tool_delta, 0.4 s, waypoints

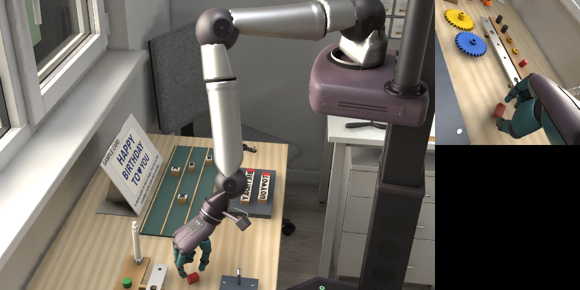R -60 953 1011, 0 100 0, -87 0 -49, 18, tips 15 23 125, 15 70 126, 7 43 74, -10 41 66, -21 39 60. Base. Camera 986, 0 51 86, 100 0 0

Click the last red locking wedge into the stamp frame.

R501502513500500500499t499500500i500500500m500500500r500500500l500500500 B500500500
